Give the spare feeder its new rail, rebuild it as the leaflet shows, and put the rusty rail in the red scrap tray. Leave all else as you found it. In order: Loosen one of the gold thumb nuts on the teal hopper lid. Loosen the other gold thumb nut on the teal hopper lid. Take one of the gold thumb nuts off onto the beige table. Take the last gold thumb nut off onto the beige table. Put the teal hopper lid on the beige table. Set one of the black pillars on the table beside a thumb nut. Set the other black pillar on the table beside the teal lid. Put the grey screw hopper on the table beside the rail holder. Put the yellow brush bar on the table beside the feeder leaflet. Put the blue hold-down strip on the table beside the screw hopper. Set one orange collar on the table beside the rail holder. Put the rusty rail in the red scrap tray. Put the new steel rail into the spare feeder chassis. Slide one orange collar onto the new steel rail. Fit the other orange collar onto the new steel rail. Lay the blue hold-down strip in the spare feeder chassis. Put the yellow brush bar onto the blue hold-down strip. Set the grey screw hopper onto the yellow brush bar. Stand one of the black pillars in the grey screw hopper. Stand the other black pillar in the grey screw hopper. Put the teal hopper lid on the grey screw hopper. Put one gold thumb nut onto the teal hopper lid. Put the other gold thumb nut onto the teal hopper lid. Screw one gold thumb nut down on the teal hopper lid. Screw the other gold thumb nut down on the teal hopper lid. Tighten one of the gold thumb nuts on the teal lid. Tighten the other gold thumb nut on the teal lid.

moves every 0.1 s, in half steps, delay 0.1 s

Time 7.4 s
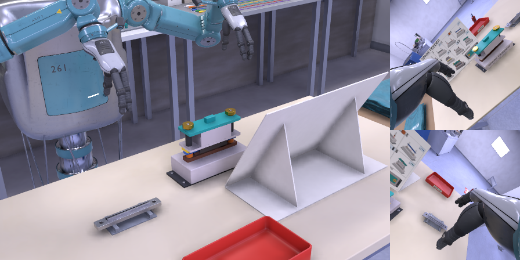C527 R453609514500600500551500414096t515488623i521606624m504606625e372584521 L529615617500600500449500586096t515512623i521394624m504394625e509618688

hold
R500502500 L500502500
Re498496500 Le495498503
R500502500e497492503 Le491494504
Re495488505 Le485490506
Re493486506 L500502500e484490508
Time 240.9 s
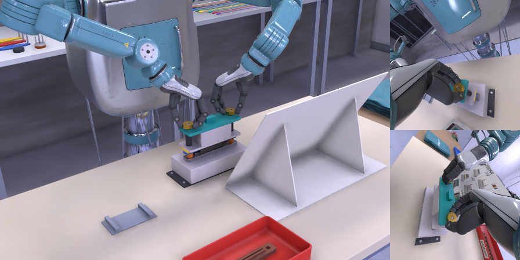C527 R493639541499600500599501488022t515527624i524564625m506565626e407564519 L521639561500600500595500468023t515474624i524437626m506437625e563576613

R499500496500608500500 L502502501500606498500t501488497m500506498
R500500498498612500500 L504502501500610498500t501487497e433494439
R500500498498612500500e597520515 L504502499501612498500t501491498i499508497m500504498
R500500498498584500500e579508517 L504500499501584498500t501489497i499508497
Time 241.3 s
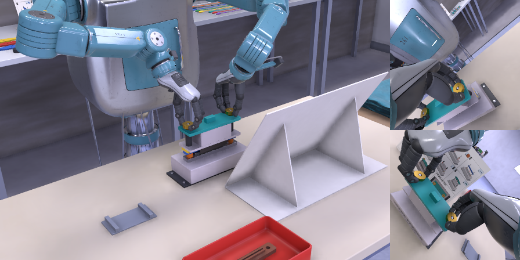C527 R493639541500600501562501421022t516527624i524564625m506564625e422573520 L522639561499600499546500411023t514475624i524438626m506437625e549575601

R500500498498540500500 L501500498500538500500t502490498
Rt499515496 Lt502488497m500505498
L501500498500500498500t502487497i499509497
hold
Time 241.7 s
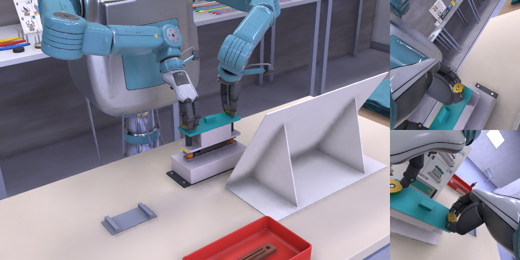C527 R493639541500600500537500407023t515526624i524564625m506564625e427573521 L522639561499600500519500402023t514475624i524438625m506437625e547574599

Rt500507498i500497499m500496498 L502500500t501494499i499505499m500503499
Rt501500500i500501500m500501500 Lt500501500i499500500m499500500
Rt500499500 Lt500501500i500499500m500499500
R500500500500500500500t500499500i500502500m500502500 Lt500502500i500498500m500498500
R500500500t499499500i500502500m500502500 Lt500502500i500498500m501498500
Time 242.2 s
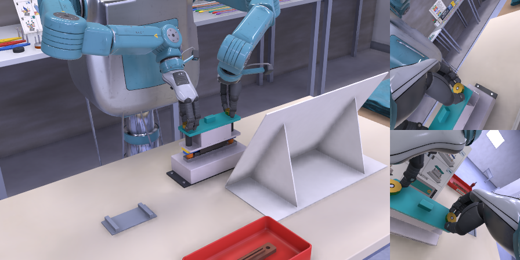C527 R493639541500600500537500407027t516524624i524566625m506566625e427573521 L522639561500600500519500402027t513477624i524436626m506435625e547574599

Rt500497500i500504500m500504500 Lt500503500i500497500m500497500
R500500500500470500500t499494500i500507500m500508500 L500500498500470500500t501505500i500491500m500491500
R500500500500426500500e434478484 L498500499500426500500t501503500m500492500
R500500500500396500500t499498500 L498500500500398500500e557506545
R500500502500386500500i500502500 L498500500500390500500
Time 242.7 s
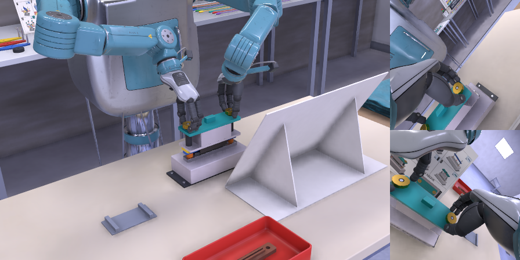C527 R493639541500600500567500426039t515519624i524572625m506573625e416570519 L522639561501600500552500415039t514481624i524427626m506427625e553576604

R499500502502394500500 L500500500498396500500e566500564
R499500502502410500500t500501500e461456502 L500500500499408502500
R500498500502418500500 L500500500500418502500
R500498500502430500500 L500500500500430502500
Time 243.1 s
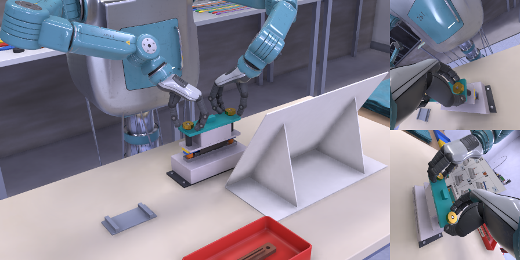C527 R493639541499600500599501490039t515519624i524573625m506574625e407561519 L522639561501600500596499471040t514481624i524426626m506426625e565575617

R501498498501444498500 L500500500499442502500
R503498497500450498500e508496500 L500500500498450500500e526486539
R501500498500452500500 L500500500500452500500
R500500500500448500500 L500500500500450500500
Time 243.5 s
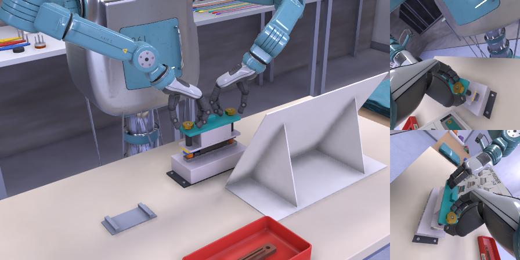C527 R493639541500600500595500531039t515520624i524573625m506574625e408559519 L522639561501600500599499514040t514481624i524426626m506426625e571573625

R498500500500436500500 L500500500500436500500e521472540
R499500502500422500500 L500500500500422500500e512442530
R500500502500422500500 L500500500500424500500
R500500502500436500500 L500500500498438500500
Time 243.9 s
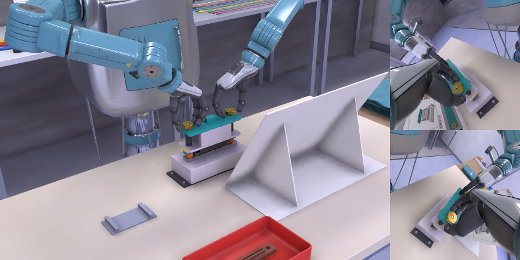C527 R493639541500600500569500573039t515520624i524573625m506574625e412571519 L522639561501600501581499559040t514481624i524426626m506426625e574562631

R498502500500450500500 L500500500498450500500
R500500500500454500500 L500500500500454502500e488460493
R500500500500454500500 L498500500500454502500e504500507
R500502500498446500500e550504510 L498500500502446500500e519552518
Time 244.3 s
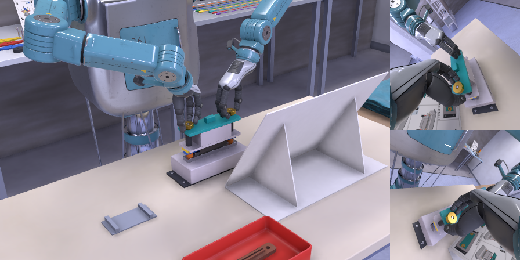C527 R493639541500600501536499593039t515520624i524573625m506574625e420575520 L522639561500600500553500585040t514481624i524426626m506426625e572555631

R502500500498428500500 L502500500500428500500e522590521
R502500500498414500500 L506500499498410499500
R500500500500402500500 L505500497498398499500
R498502500498392500500e584498538 L501500496498392499500
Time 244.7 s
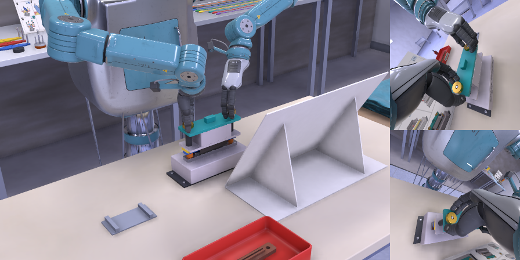C527 R493639541500600500481500598039t515520624i524573625m506574625e436576525 L522639561500600501500499600040t514481624i524426626m506426625e574570631

R498502500498388500500 L500500498500388498500
R500500498498394500500e563488538 L500498500500394498500e447516414
R500500498499434502500 L499500502500432498500
R500500498496476501500 L498500500
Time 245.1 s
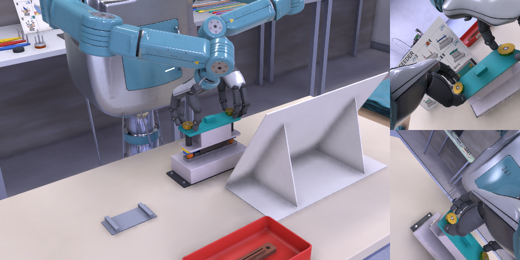C527 R493639541500600501418500557039t515520624i524573625m506574625e448574532 L522639560499600499431500572040t514481624i524426626m506426625e565575616

R500502500498496500500
L500500500502500500500
hold
R500500500
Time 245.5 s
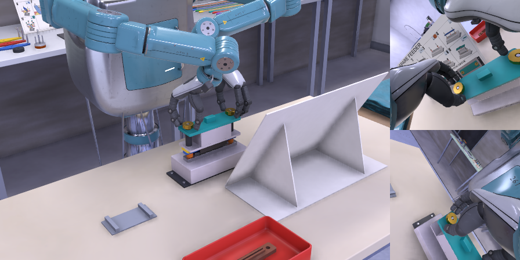C527 R493639541500600500416500553039t515520624i524573625m506574625e449574532 L522639561500600500427500569040t514481624i524426626m506426625e565575616

Rt500503500i500498500m500497500 Lt501497501i500504500m500503500
Rt500505500i500496500m500495500 Lt501495501i500506500m500505500
Rt500505500m500495500 Lt501495500i500506500m500505500
Rt500505500i500496500m500495500 Lt500494500i500506500m500505500
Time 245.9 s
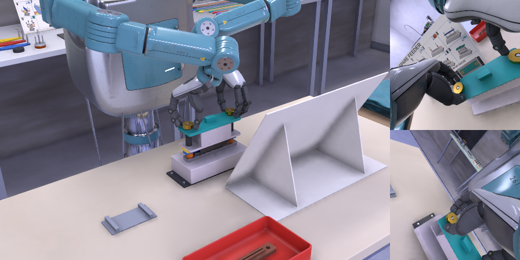C527 R493639541500600500416500554031t515524624i524570625m506570625e449574532 L522639561500600500427500569032t515477625i524432626m506430625e565575616

Rt500504500i500496500m500495500 Lt500494500i500506500m500505500
Rt500499500i500496500m500495500 Lt500500499i500506500m500505500
Rt500499500i500496500m500495500 Lt500501500i500502500m500505500
Ri500496501m500500499 Lm500505500
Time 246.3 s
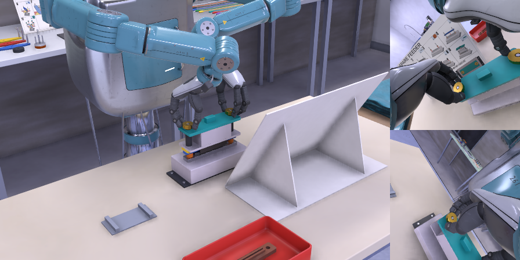C527 R493639541500600500416500554027t515524625i524566625m506565626e449574532 L522639561500600500427500569026t515476625i525436626m506435625e565575616

Ri500496501 Li499501499m500505500
Ri500495500 Lt500494499i499506499m500502499
Rt500505499i499497499m500497499 Lt501486497i499509498m500505497
Rt501511498i499495498m500494499 Lt502479495i498512497m499508496
R500500500500508500500t501513497i499494497m500493498 L498500500500508500500t502480494i498512496m499509496
